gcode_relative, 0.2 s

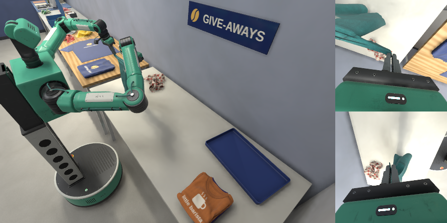R 564 -217 371, 26 2 -96, -95 -16 -26, 4. L 569 165 372, 26 -5 -96, -14 99 -9, 4. Base. Camera 84 -1107 950, 46 57 -69, 78 -63 0

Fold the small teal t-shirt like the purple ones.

T1 G91 G1 X0.0 Y0.2 Z17.2 A0.0 B0.0 C0.0 S0.0
T2 G91 G1 X0.1 Y-0.6 Z17.1 A0.0 B0.0 C0.0 S0.0
